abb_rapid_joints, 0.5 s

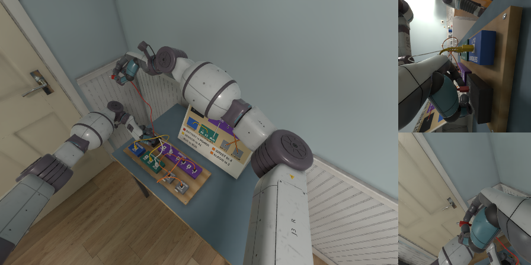R joints 96 15 -74 76 108 -42 35, 752 283 471, -46 71 -53, 84 54 -1, 0, tips 25 43 133, 27 70 136, 9 56 79. L joints 67 27 -45 39 114 -95 -167, 794 211 58, 36 -71 -60, 84 53 -12, 10, tips 24 -36 133, 26 -80 136, 8 -54 95. Torso joints 523. Base. Camera 233 -125 910, 60 9 -80, 18 -98 3
T_ROB_R: MoveAbsJ [96.2,14.8,-73.9,75.9,108.2,-41.9,35.2], vmax, fine, tool0;
T_ROB_R: g_MoveTo 0.0;
T_ROB_R: Set_thumb [24.8,42.7,132.9];
T_ROB_R: Set_index [27.1,69.8,135.6];
T_ROB_R: Set_middle [8.8,56.4,78.6];
T_ROB_L: MoveAbsJ [67.3,27.1,-45.1,38.6,114.4,-94.8,-166.8], vmax, fine, tool0;
T_ROB_L: g_MoveTo 10.3;
T_ROB_L: Set_thumb [24.1,-36.3,133.0];
T_ROB_L: Set_index [25.9,-80.0,135.6];
T_ROB_L: Set_middle [8.4,-54.0,95.1];
Set_torso [523.0];
Set_base [0.0,0.0,0.0];

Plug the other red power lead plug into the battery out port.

T_ROB_R: MoveAbsJ [93.9,14.2,-73.6,73.7,108.7,-43.8,29.0], vmax, fine, tool0;
T_ROB_R: Set_thumb [26.0,51.0,129.2];
T_ROB_R: Set_index [28.5,61.5,130.8];
T_ROB_R: Set_middle [8.8,56.4,78.7];
T_ROB_L: MoveAbsJ [66.0,32.9,-45.3,45.2,117.3,-95.7,-164.5], vmax, fine, tool0;
T_ROB_L: g_MoveTo 10.4;
T_ROB_L: Set_thumb [24.1,-36.4,132.9];
T_ROB_L: Set_index [26.0,-79.3,135.5];
T_ROB_L: Set_middle [8.0,-55.0,96.4];
Set_base [0.0,0.1,0.0];
